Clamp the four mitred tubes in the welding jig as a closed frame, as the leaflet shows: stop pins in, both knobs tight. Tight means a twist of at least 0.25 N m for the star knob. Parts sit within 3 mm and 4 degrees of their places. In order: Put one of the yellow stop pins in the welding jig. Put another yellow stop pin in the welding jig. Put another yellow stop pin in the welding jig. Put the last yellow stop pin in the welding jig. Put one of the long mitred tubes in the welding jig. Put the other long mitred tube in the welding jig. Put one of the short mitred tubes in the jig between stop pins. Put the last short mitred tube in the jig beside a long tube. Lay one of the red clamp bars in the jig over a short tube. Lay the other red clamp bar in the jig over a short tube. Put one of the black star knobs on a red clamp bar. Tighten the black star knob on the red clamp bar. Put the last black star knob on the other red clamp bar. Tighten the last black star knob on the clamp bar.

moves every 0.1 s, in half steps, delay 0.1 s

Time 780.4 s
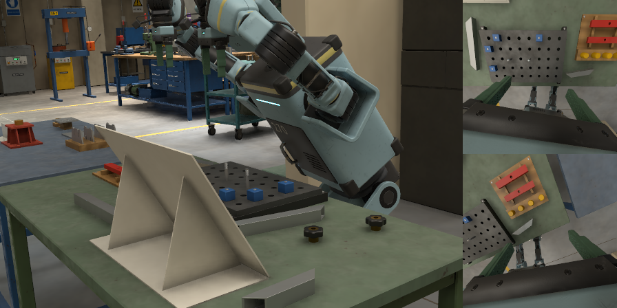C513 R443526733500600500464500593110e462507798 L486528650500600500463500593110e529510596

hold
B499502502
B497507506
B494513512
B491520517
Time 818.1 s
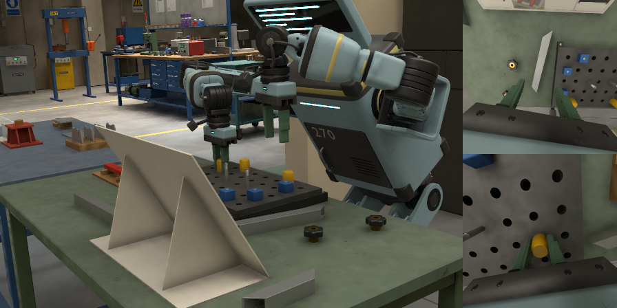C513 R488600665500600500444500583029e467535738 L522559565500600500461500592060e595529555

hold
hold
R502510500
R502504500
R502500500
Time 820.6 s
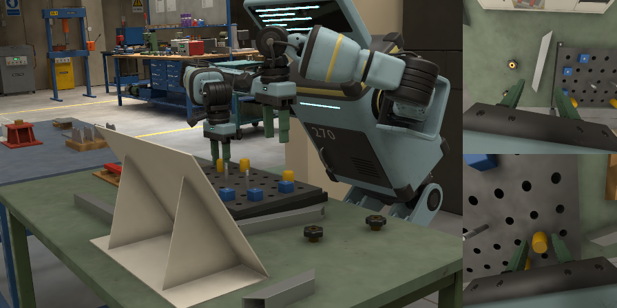C513 R488596665500600500444500583046e467533739 L522559565500600500461500592060e595529555

R470442534
R447470555
R435488565e510510575
R431496566
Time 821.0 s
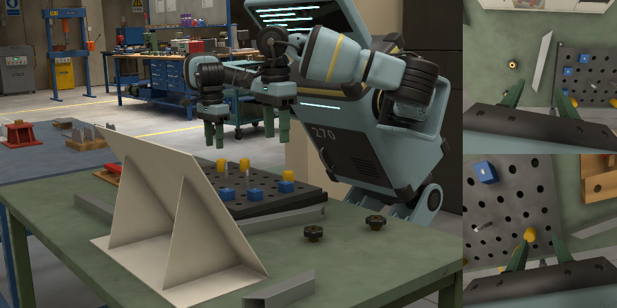C513 R482583672500600500444500583046e469530748 L522559565500600500461500592060e595529555

R433500568
R436502569
R436504569e517516560
R433504568
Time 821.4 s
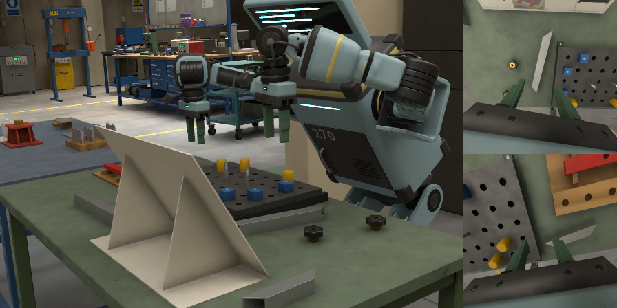C513 R469583684500600500444501583046e472534763 L522559565500600500461500592060e595529555

R433502568
R434502569
R434502569
R433504568e516508532
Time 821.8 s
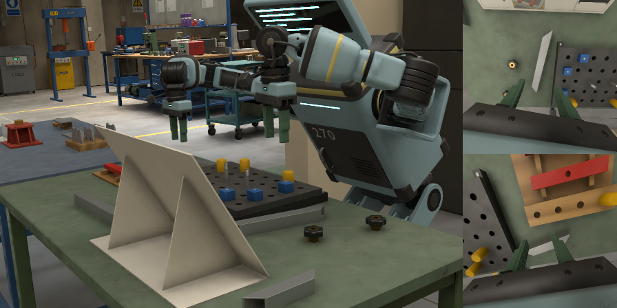C513 R453583701501600500444501583046e476538774 L522559565500600500461500592060e595529555

R433504568
R433502566
R433502566
R431502566
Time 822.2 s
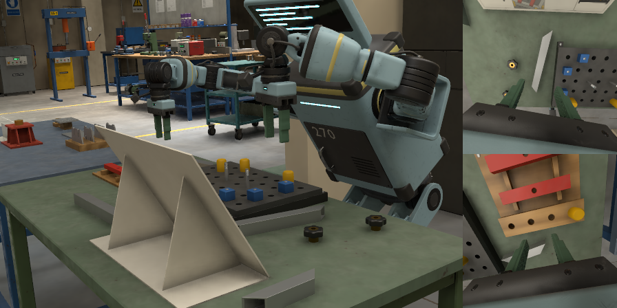C513 R438584716500600500444501583046e479540780 L522559565500600500461500592060e595528555

R433510566
R442522560
R463540540e503506504
R485552517
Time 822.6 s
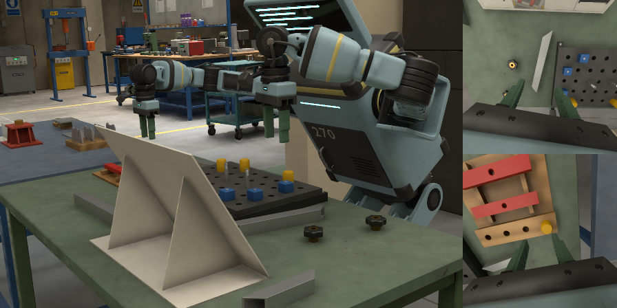C513 R424586730501600500444501583046e479542782 L522559565500600500461500592060e595528555

R499544504
R502530500
R502516500
R500510500
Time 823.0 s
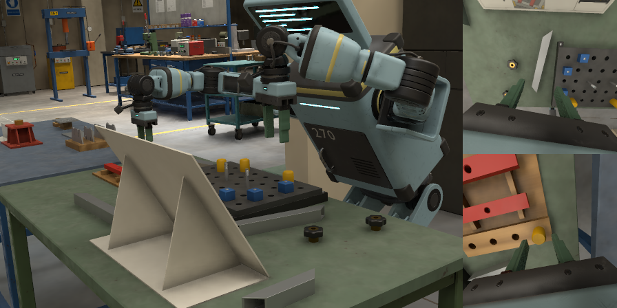C513 R422595732500600500444500583046e480544783 L522559565500600500461500592060e595529555

R500516500
R500526500
R500528498
R500522498
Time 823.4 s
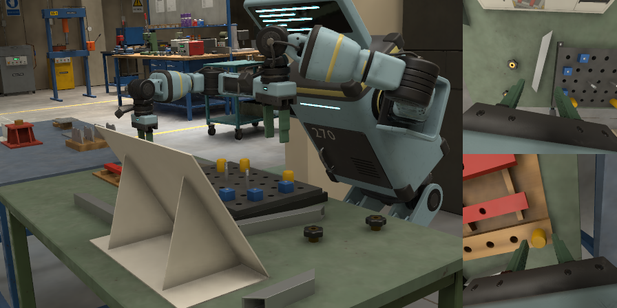C513 R422599732500600500444500583046e480545783 L522559565500600500461500592060e595529555

R500516498
R500510500
hold
R500500500
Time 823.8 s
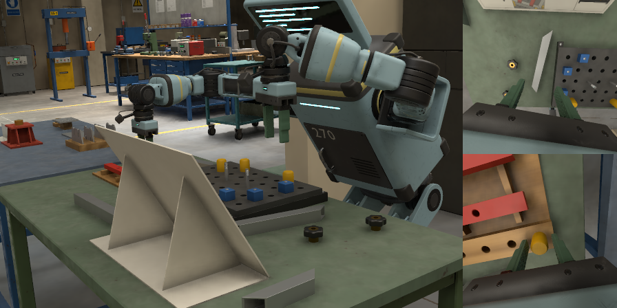C513 R422603732500600500444500583046e480546783 L522559565500600500461500592060e595529555

R500500500500500500460
R500500500500500500460
R500500500500500500460
R500500500500500500468
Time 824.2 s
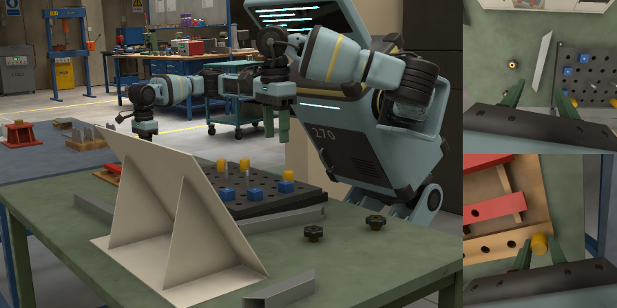C513 R422603732500600500444500583030e480546783 L522559565500600500461500592060e595529555

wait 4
R500486498
R500472498
R498464498
R498462500
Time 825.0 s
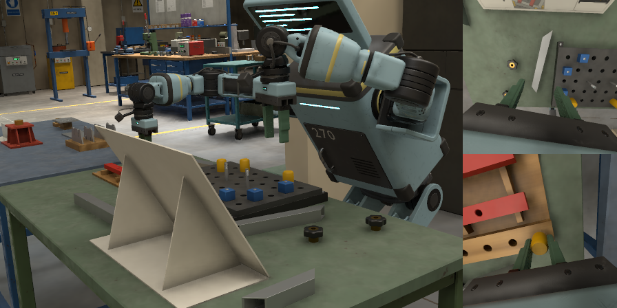C513 R422601731500600500444500583029e480546783 L522559565500600500461500592060e595529555

R500456500
R502446498
R505432493e499474492
R511426482
